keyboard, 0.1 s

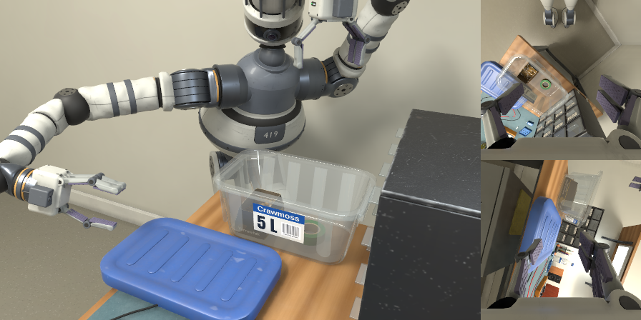R -245 426 675, 97 21 -13, 23 -95 22, 65. L 180 198 857, 0 100 0, 95 0 32, 120. Camera 511, 0 44 90, 100 0 0

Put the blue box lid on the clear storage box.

R> a6 f14 s5 i2 e2 l3
